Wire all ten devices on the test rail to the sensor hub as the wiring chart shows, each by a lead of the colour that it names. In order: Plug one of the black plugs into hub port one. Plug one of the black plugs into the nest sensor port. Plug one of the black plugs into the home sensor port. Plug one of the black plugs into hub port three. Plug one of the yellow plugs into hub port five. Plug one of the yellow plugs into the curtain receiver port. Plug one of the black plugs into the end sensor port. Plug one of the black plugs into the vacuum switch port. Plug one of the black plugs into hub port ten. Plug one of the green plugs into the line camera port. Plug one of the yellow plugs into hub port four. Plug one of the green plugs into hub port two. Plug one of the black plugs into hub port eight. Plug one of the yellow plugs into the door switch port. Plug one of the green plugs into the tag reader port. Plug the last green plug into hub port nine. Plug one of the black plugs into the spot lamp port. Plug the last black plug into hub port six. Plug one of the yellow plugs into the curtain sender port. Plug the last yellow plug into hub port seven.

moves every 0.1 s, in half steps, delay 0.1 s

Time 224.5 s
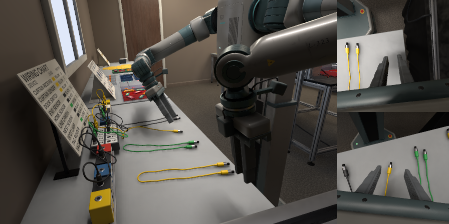C521 R502594467553584486479497402064e469535561 L541580349516599505526500403024e608488324

R514532505499506479500
R506518502
hold
hold
hold
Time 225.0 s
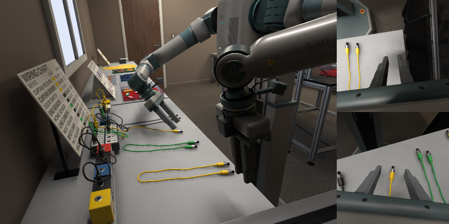C521 R504600467562577484475500403064e472540562 L541581349516599505526500403024e608488324

R502516504500502500461
R502532504
R502540504
R500536503
R502526501
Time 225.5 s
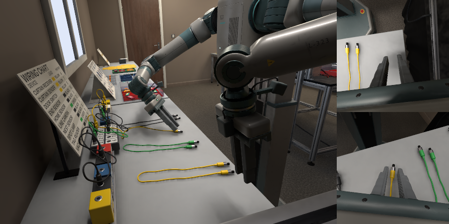C521 R504605467562576484474500403025e473542562 L541581349516599505526500403024e608488324

R502516501
hold
hold
hold
R500498503500500500475
hold
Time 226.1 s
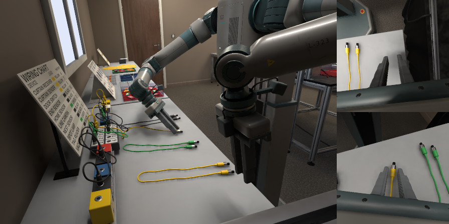C521 R504607467562577484474500403025e474543562 L541581349516599505526500403024e608488324

hold
hold
hold
hold
R498472499499498507500
R494442495499496517500
